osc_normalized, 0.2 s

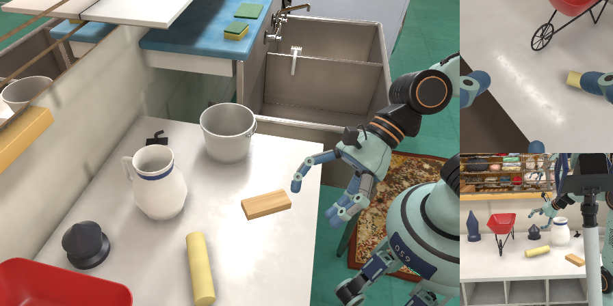R 464 -59 351, 78 8 -62, -27 -86 -44, 90, tips 0 -54 146, 45 26 147, -45 26 147. Camera 783 177 832, -36 -63 -69, -86 51 -1

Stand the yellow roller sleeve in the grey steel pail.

[0.270, 0.023, -0.121, 0.096, 0.127, 0.138, -0.17, 0.000, -0.009, 0.000, 0.000, -0.004, 0.000, 0.000, -0.004, 0.000]
